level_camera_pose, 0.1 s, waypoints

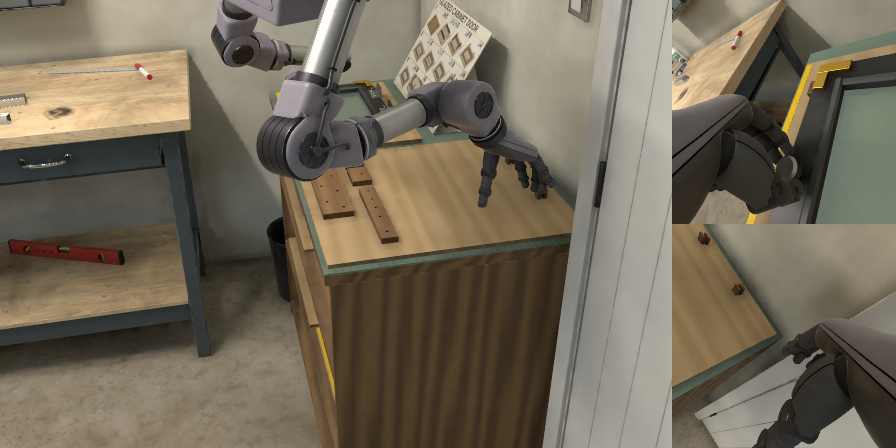R 288 670 1234, 4 100 -9, 84 1 54, 96, tips 15 -12 123, 26 105 124, 5 106 125, -16 106 122, -40 102 103. L -113 781 2015, 2 100 0, 82 -2 -58, 26, tips 15 -26 124, 22 -67 125, 5 -66 125, -11 -40 66, -27 -38 59. Base. Camera 843, -2 51 86, 100 4 0
R572667559504600491584501554096t500500500i500500500m500500500r500500500l500500500 L472695754502600500582498442026t500500500i500500500m500500500r500500500l500500500 B500500500

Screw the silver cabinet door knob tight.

R572667559504600492584501554096 L471695754501600500590499457023t501497499m500502499
